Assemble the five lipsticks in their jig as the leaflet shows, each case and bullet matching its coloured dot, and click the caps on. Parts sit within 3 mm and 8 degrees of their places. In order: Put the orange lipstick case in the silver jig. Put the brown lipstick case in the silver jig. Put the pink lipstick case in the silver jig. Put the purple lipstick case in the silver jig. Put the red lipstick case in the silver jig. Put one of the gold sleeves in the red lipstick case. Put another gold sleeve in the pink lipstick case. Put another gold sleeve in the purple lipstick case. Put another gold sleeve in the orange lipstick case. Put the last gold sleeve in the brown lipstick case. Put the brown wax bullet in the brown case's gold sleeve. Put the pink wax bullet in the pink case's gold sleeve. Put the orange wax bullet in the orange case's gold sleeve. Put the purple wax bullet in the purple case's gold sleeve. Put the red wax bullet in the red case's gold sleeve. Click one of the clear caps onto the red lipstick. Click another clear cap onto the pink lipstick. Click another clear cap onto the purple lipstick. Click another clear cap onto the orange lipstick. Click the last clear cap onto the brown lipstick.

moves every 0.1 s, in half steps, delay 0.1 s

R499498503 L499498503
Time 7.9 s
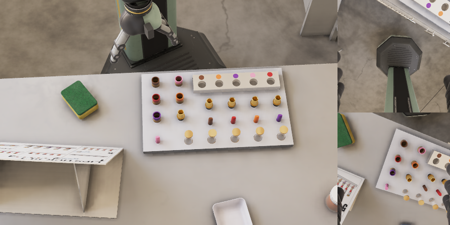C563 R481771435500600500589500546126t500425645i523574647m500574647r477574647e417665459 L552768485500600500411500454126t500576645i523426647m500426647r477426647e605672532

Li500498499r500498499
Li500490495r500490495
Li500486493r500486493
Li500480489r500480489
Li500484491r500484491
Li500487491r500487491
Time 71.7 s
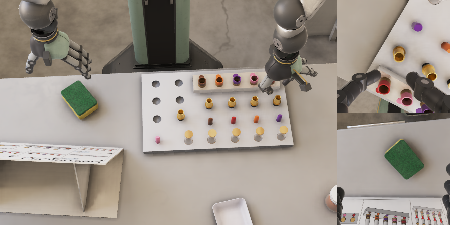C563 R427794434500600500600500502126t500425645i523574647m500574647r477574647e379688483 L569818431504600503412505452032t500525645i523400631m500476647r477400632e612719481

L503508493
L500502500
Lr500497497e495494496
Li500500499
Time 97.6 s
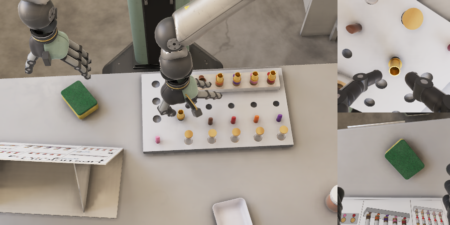C563 R426794434500600500600500502126t500425645i523574647m500574647r477574647e379688483 L504820418505600502411505454029t500524645i523397629m500478647r477404635e559716451

hold
L501512502t500497500m500503500r500494495
L500526500t500495500m500505500
L501526502
L501518502t500496500m500505500r500497497
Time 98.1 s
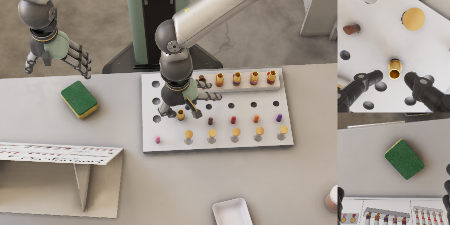C563 R426794434500600500600500503126t500425645i523574647m500574647r477574647e379688483 L504824418505600502411505454023t500521645i523397629m500480647r477400631e558718450

L501510502t500496500m500505500
Lt500499500m500501500
Lt500496499i500502502m500506498r500499499
L502496503t500495498i500506505m500507497r500502501
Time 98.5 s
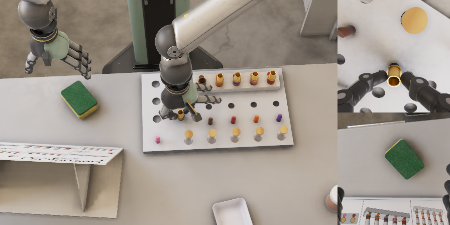C563 R426794434500600500600500503126t500425645i523574647m500574647r477574647e379688483 L504826418505600502411505454016t500518645i523397629m500484647r477400632e558719449

L504488502r500504503
L504476502500498500500t500496499i500506505r500504503
L507462512500494500500i500506505r500502501
L514452526500490500500i500506505
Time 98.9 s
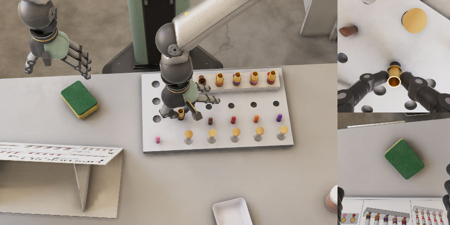C563 R426794434500600500600500502126t500425645i523574647m500574647r477574647e379688483 L504823418505600502412505453013t500517644i523403634m500486646r477408638e560717450

L527454547500486500500r500499499
L538460564500480500500i500502501
L544472569501478502500
L542484566503480501500
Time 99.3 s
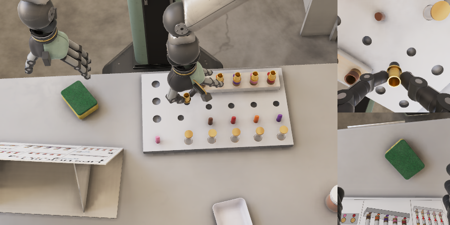C563 R426794434500600500600500503126t500425645i523574647m500574647r477574647e379688483 L510814428504600502418505443013t500517644i523409639m500486646r477412640e572712455

L536492558502484499500
L530496547502488499500
L521500537500492500500
L512504526500496500500
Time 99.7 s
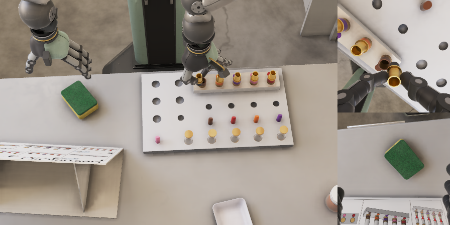C563 R427794434500600500600500503126t500425645i523574647m500574647r477574647e379688483 L517812439504600503425505434013t500517644i523413641m500486646r477412640e579712458

L507506515502498499500
L503506505
hold
hold
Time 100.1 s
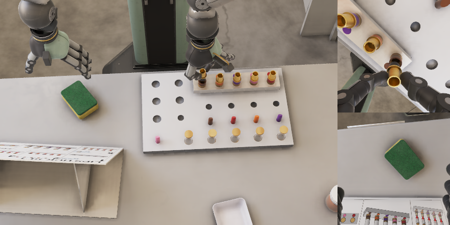C563 R427794434500600500600500502126t500425645i523574647m500574647r477574647e379688483 L519814442504600504426506433013t500517644i523413641m500486646r477412640e581713459

hold
hold
L501500502
L500504500
L500508500
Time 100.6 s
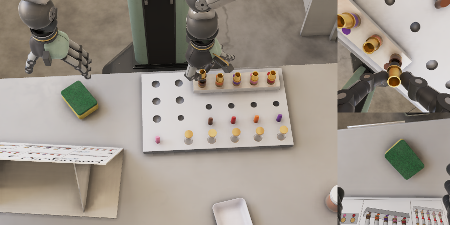C563 R427794434500600500600500503126t500425645i523574647m500574647r477574647e379688483 L519814442504600504426506433013t500517644i523413641m500486646r477412640e581713458

L501508502
L502506503
L502508503
L501512502
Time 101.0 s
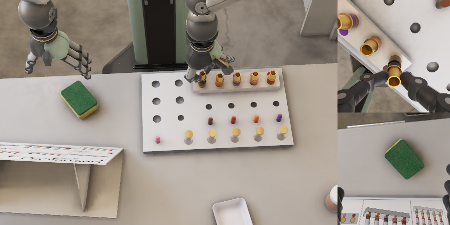C563 R427794434500600500600500502126t500425645i523574647m500574647r477574647e379688483 L519816442504600504426506433013t500517644i523413641m500486646r477412640e581714458

L499516503
L499516503498500501500
L502512503
L504508502
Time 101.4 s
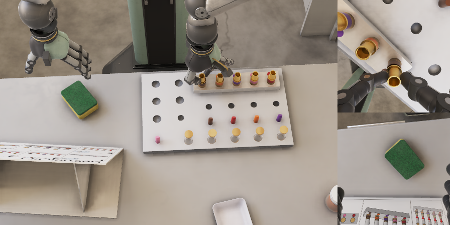C563 R427794434500600500600500503126t500425645i523574647m500574647r477574647e379688483 L519819442504600504426505433013t500517644i523413641m500486646r477412640e580716457

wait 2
Lt500497499i500496497m500504499r500497498
L501498502t500499500i500499499m500501500r500499499
Lt500501500i500499500m500499500r500499500
hold
L502492503t500501500m500499500
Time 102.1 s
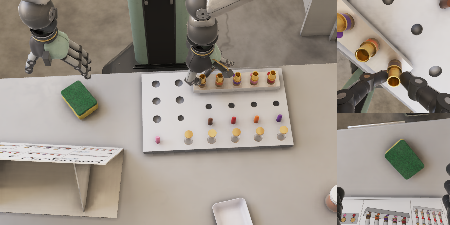C563 R427794434500600500600500502126t500425645i523574647m500574647r477574647e379688483 L519820442504600503426505433014t500517645i523414642m500485646r477413641e581717457

L502484503t500502500
L503472498t500504500m500497500r500500501
L504464491t500504500m500496500
L505468473t500504500i500493495m500496500r500494496
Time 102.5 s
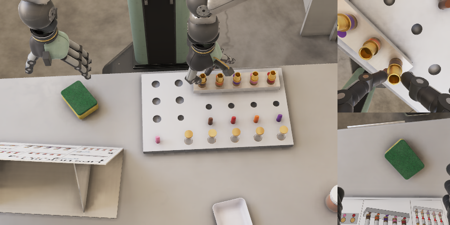C563 R427794434500600500600500503126t500425645i523574647m500574647r477574647e379688483 L520816441504600503426505433018t500520645i523412641m500483646r477411640e582714458

L509478454i500490492m500497500r500490493
L513496438m500498500e484498493
L514512428i500491493r500495496e477506486
L513524430i500493495m500499500r500496497
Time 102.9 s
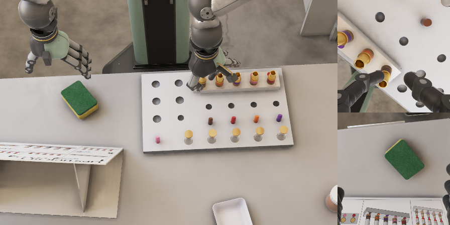C563 R427794434500600500600500502126t500425645i523574647m500574647r477574647e379688483 L521813430504600504426505433025t500522645i523404634m500480646r477405635e579713457

L513530438i500495496r500496497
L511530450
L509526461r500496496
L507524477i500498498r500496496
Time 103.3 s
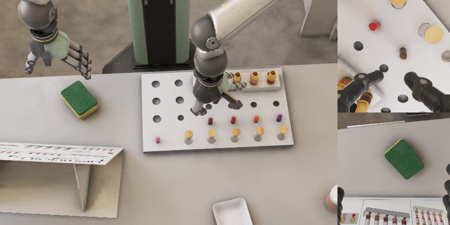C563 R427794434500600500600500503126t500425645i523574647m500574647r477574647e379688483 L524819416504600504426505433026t500523645i523399631m500479646r477401633e575718454

L504518491
L502508499
hold
L501498502
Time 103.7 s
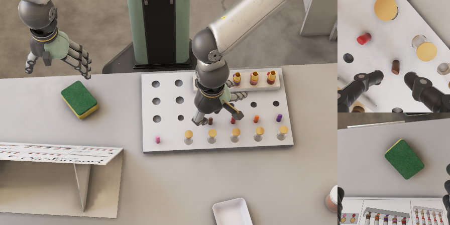C563 R427794434500600500600500503126t500425645i523574647m500574647r477574647e379688483 L524823414504600504426505433026t500523645i523399631m500479646r477398629e574719453

hold
L501502502t500499500i500498498m500501500
L501512502t500495500m500504500
L498524501t500492500m500508500
L499526503t500495500m500504500
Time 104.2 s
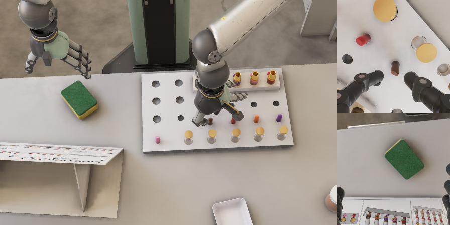C563 R427794434500600500600500502126t500425645i523574647m500574647r477574647e379688483 L524825414504600503426505433022t500521645i523400631m500481646r477398629e574721453

L499520503t500497499i500499499m500505499r500502502
Lt500499500i500498498m500500501r500499500
Lt500497500m500503500
Lt500497501m500503501
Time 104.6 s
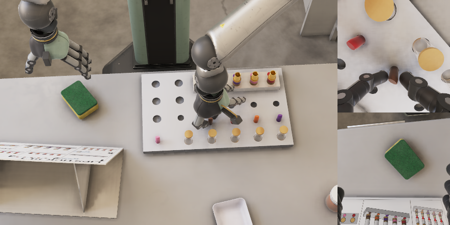C563 R427794434500600500600500503126t500425645i523574647m500574647r477574647e379688483 L524828414504600504426505433014t500517644i523400632m500485646r477397629e574723452

Lt500500501m500501499
L501488502t500497499i500499499m500506498r500501501
L500476504t500496498i500502501m500507497r500504503
L499460513500502500500i500503503m500506498r500506505
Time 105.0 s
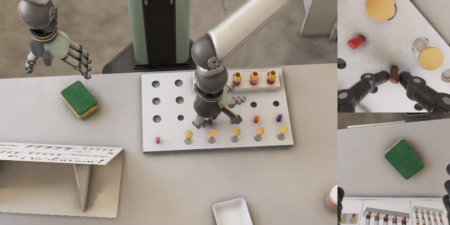C563 R427794434500600500600500503126t500425645i523574647m500574647r477574647e379688483 L524827414504600503426505433009t500515645i523401632m500488646r477399631e574722453

L495448529t500497499m500504499
L490442551500504500500r500505504e512460519
L490440570500506500500
L488450578500506500500i500501501m500505498
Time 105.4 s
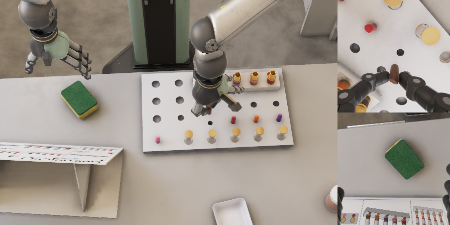C563 R427794434500600500600500503126t500425645i523574647m500574647r477574647e379688483 L522816422504600503424505435009t500514645i523404635m500488646r477405636e578713457

L489464576502504499500t500497499i500502501m500506498
L490478567502504499500t500496499i500503502m500507498r500502501
L491488557e502480511
L493498542501502502500i500505503r500503502e496478509
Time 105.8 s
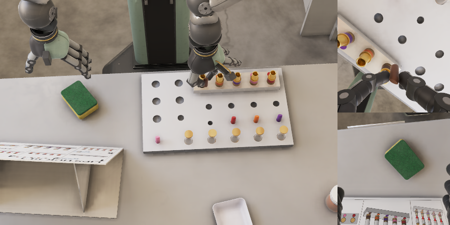C563 R427794434500600500600500502126t500425645i523574647m500574647r477574647e379688483 L520809437504600503422505437008t500514645i523407637m500488646r477408637e581709460

L496506528i500505503r500504503e493486504
L497508514
L499506506i500505503
Li500505503r500500499
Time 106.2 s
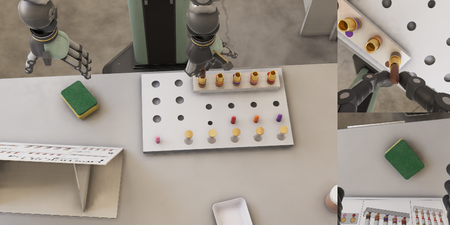C563 R427794434500600500600500503126t500425645i523574647m500574647r477574647e379688483 L519810442504600503422505438008t500514645i523411639m500489646r477411640e580707461

hold
Lr500499499
Lr500504502
hold
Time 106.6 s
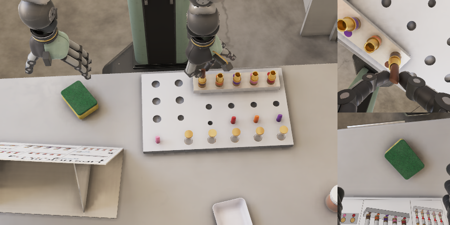C563 R427794434500600500600500503126t500425645i523574647m500574647r477574647e379688483 L519810442504600503422505438008t500514645i523416642m500489646r477412640e580707461

L500498504
L502500506
L502500506
L500500504
